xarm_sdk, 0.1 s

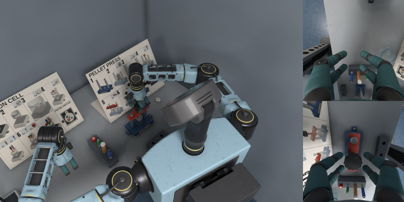R 502 -21 164, 0 0 -100, -95 -32 0, 46, tips 19 -31 131, 19 31 131, -19 31 131, -19 -31 131. L 331 381 202, 0 0 -100, 97 26 0, 30, tips 19 23 131, 19 -23 131, -19 -23 131, -19 23 131. Base. Camera -254 312 1165, 57 -31 -76, -48 -88 0
right.set_servo_cartesian([502.3, -20.8, 164.1, 179.8, 0.2, -71.0])
right.set_gripper_position(350)
right.move_thumb(18.7, -31.3, 130.7)
right.move_index(18.6, 30.9, 130.6)
right.move_middle(-18.6, 30.9, 131.2)
right.move_ring(-18.6, -31.0, 131.4)
left.set_servo_cartesian([331.2, 380.6, 201.8, 179.9, 0.0, 104.9])
left.set_gripper_position(227)
left.move_thumb(18.6, 23.3, 131.1)
left.move_index(18.6, -22.7, 131.0)
left.move_middle(-18.6, -23.5, 131.2)
left.move_ring(-18.6, 23.4, 131.2)
base.move(0.0, 0.0, 0.0)

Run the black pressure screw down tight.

right.set_servo_cartesian([502.6, -21.4, 164.4, 180.4, 0.0, -40.4])
right.set_gripper_position(354)
right.move_index(18.6, 31.1, 130.6)
right.move_middle(-18.6, 31.4, 130.7)
right.move_ring(-18.6, -31.0, 130.9)
left.set_servo_cartesian([331.2, 380.5, 202.0, 179.9, -0.1, 104.9])
left.set_gripper_position(231)
left.move_thumb(18.6, 23.9, 131.2)
left.move_index(18.6, -22.9, 131.0)
